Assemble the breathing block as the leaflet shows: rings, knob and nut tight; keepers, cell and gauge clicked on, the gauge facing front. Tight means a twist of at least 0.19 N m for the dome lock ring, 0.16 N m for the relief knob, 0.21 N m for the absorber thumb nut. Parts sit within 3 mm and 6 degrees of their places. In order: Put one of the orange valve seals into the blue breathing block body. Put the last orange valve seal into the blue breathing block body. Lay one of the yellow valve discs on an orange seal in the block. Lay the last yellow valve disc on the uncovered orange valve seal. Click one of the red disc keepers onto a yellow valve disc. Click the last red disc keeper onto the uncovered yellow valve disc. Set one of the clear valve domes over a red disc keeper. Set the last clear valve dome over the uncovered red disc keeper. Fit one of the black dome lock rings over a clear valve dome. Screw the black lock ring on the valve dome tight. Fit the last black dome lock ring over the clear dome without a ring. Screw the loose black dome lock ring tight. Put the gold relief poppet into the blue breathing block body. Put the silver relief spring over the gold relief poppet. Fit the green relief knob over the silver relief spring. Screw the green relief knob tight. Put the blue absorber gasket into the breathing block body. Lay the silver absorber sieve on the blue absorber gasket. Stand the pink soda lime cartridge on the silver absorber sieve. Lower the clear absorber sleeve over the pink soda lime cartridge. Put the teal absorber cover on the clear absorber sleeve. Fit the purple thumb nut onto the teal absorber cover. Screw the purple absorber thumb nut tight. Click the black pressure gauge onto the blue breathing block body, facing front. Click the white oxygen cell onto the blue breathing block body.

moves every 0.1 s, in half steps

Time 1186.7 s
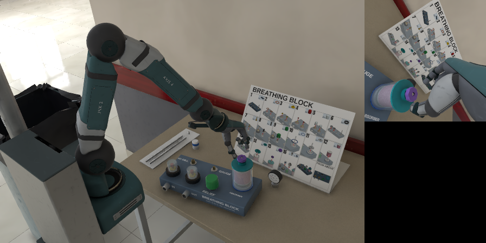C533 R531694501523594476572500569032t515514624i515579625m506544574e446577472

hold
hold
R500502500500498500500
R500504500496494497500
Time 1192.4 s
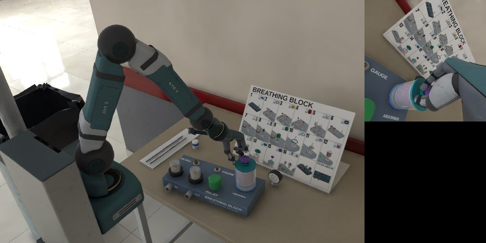C533 R528704500515596478577502563006t515530624i516559624m506544574e453579474

Ri494530503
R512500498503502496500i494530502
R505502497503502496500i497512500
R490498500i502484499
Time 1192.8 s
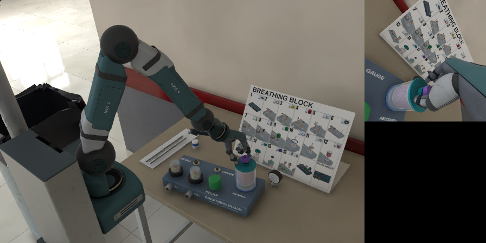C533 R529704500517596479578500563020t515530624i512586627m506544574e453580474

R488494502500498498500i503478499
R494490501i503482499
R496486499i502490499
R496476497i501492499
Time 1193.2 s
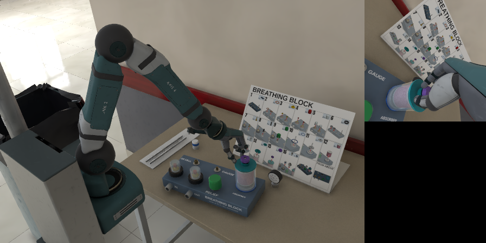C533 R528701501518596479577499563010t515530624i516566626m507544574e451578473

R498468498i500494498
R502464498
R507466497
R504480499i500501501
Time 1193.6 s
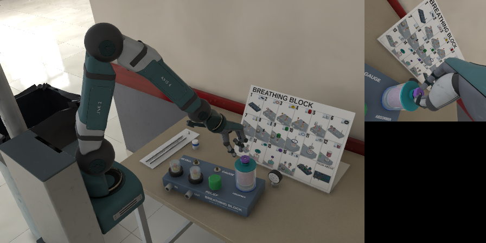C533 R528694500518596479578499563007t515530624i516561624m507544574e445576471

Ri500502501
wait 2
Ri500501500
Rt500494501i499508501m499500504
Rt499481502i500520502m499504522
